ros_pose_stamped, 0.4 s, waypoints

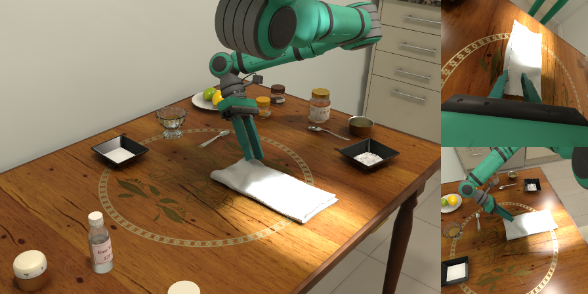R 235 -223 41, -65 26 -71, -3 93 37, 38. Camera -520 709 738, 60 -63 -49, -73 -69 0
pose: {position: {x: 0.2350, y: -0.2227, z: 0.0406}, orientation: {x: 0.079, y: -0.922, z: -0.172, w: 0.339}}
gripper: {position: 0.0380}

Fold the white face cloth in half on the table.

pose: {position: {x: 0.2614, y: -0.2179, z: 0.1064}, orientation: {x: 0.055, y: -0.921, z: -0.093, w: 0.375}}
gripper: {position: 0.1037}
